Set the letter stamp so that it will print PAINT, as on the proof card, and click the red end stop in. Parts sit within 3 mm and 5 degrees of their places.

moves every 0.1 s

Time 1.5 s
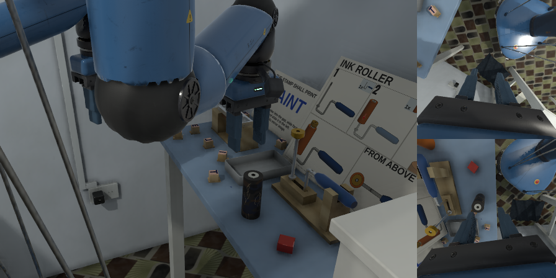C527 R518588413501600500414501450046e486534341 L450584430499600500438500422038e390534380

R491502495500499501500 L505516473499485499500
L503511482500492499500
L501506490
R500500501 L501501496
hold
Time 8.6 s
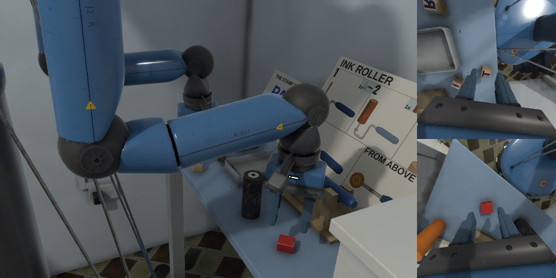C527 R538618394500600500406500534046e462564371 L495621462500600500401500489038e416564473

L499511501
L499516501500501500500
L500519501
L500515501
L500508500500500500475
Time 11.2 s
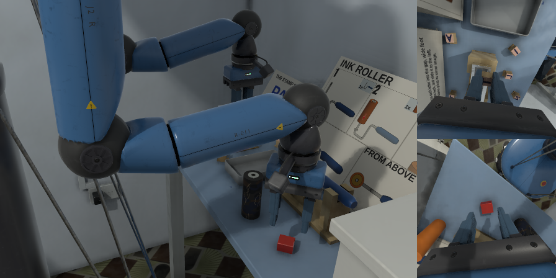C527 R539618394500600500406500534046e462564371 L523607496499600500408499460021e448562477

L506503506
hold
hold
hold
L501501500499499500500
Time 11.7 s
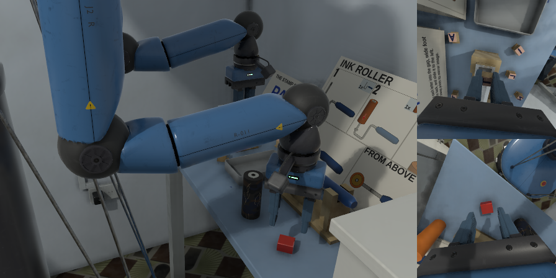C527 R538618394500600500406500534046e462564371 L525608498499600500408499460021e449561478

L502502500
L502503500
L501505500
L500507500
L500507500
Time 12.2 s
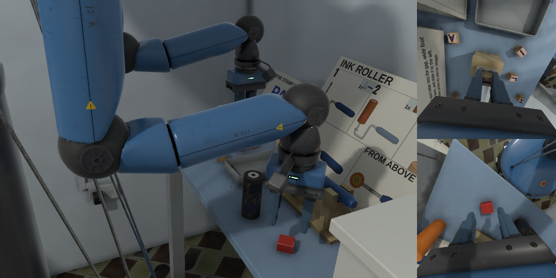C527 R538618394500600500406500534046e462564371 L526611498499600499408499460021e449561478

L500507500
L500506500
L500503500
hold
hold
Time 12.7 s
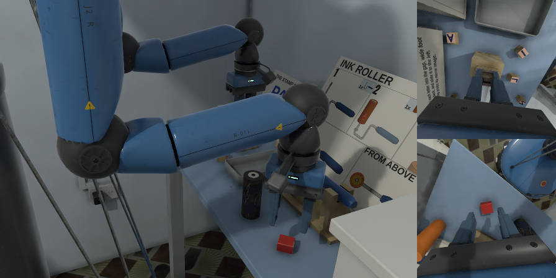C527 R538618394500600500406500534046e462564371 L526612498499600500408499460021e449561478

L497503506
L494503512
L490503521
L487503529
L484502534
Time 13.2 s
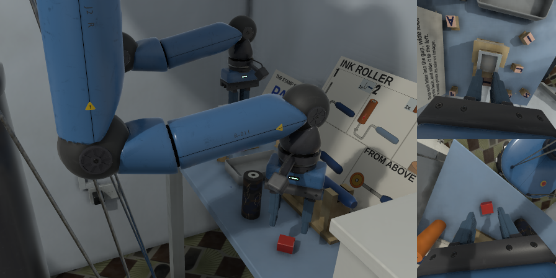C527 R538618393500600500406500534046e462564371 L521612508500600499408499460021e448562480

L484502536500500500500
L486502533
L488501527
L492501518
L496501510
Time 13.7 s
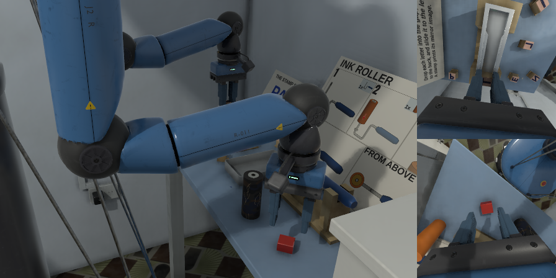C527 R538618394500600500406500534046e462564371 L515612522500600499408500460021e446562483

hold
hold
L500501500500500500515
L500501500500500500511
hold
hold
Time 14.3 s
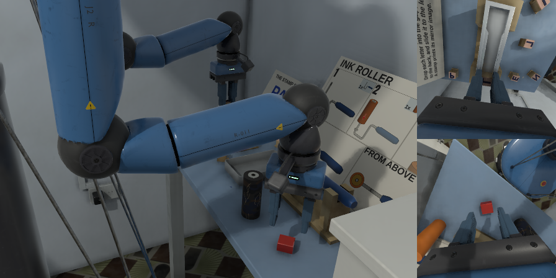C527 R538618394500600500406500534046e462564371 L515612522500600499408500460021e446562484

hold
hold
hold
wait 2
L501499499
hold
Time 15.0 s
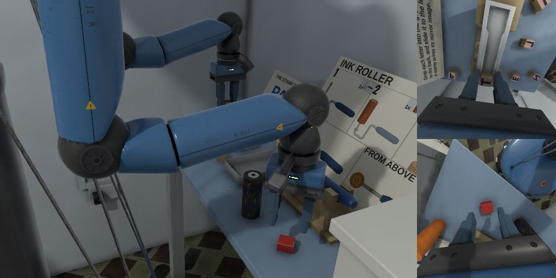C527 R538618394500600500406500534046e462564371 L515613522500600499408499460032e446562483

L500499500
hold
hold
L498493499
L494486497500500500506
L484483493500502500500
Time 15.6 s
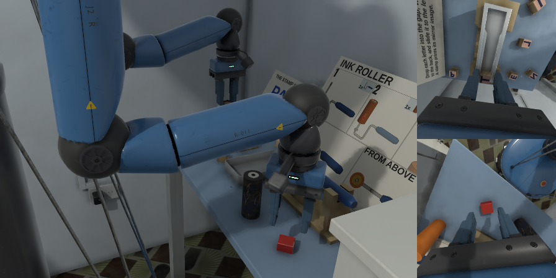C527 R539618394500600500406500534046e462564371 L514609522500600499408500460032e445562483

L473485489500504500500
L461493486500508500500
L452504484500513500500
L450514485500515501500
L453521487500514501500
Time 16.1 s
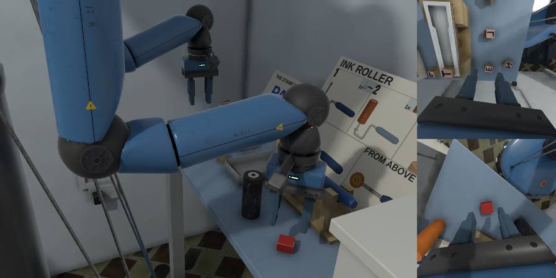C527 R538618394500600500406500534046e462564371 L495607515500600499403500475038e426565472

L462524490500512500500
L473524492500510500500
L485520495
L494515498501502501500
L498507500
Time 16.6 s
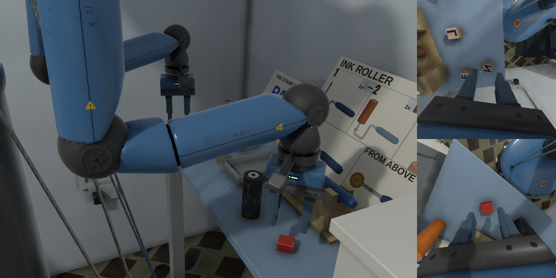C527 R538618394500600500406500534046e462564371 L480620511499600500400499492038e415564464

L499502500500500500500
hold
hold
hold
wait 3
L500506500
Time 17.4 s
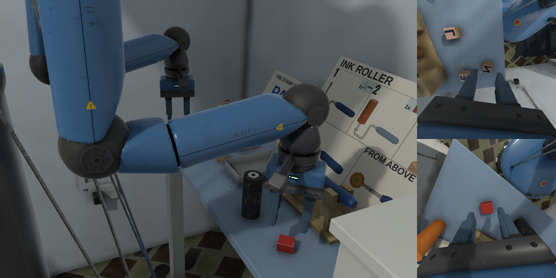C527 R538618394500600500406500534046e462564371 L479620511499600500400499492038e415564464

L499513500
L499517501
L499519500
L500515500
L500509500500500499475
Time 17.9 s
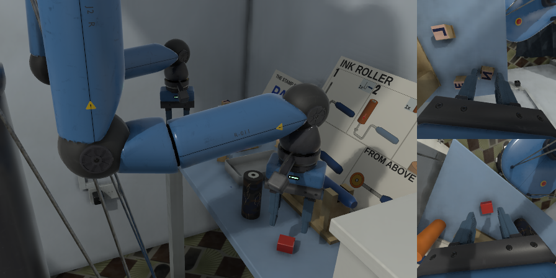C527 R538618394500600500406500534046e462564371 L479629511499600500400499492038e415564464

L500504500
hold
hold
L500500500
hold
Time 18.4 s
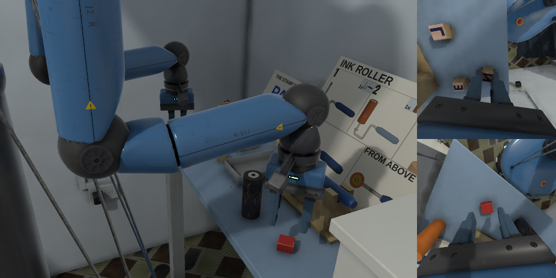C527 R538618394500600500406500534046e462564371 L479630511500600500400500492021e415564464

hold
hold
hold
L501494500500502500500
L503486499500505500500
L507481497500515500500
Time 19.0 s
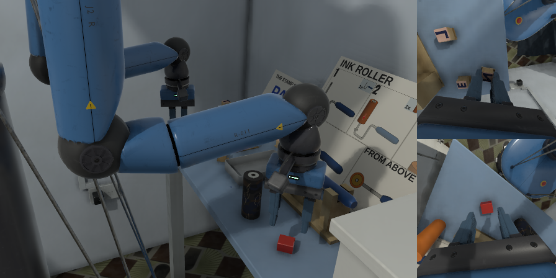C527 R538618394500600500406500534046e462564371 L480626510500600500400500499021e415564464

L510478496500525500500
L513479496500532500500
L515481495500537500500
L517482495500538501500
L517482495500538500500
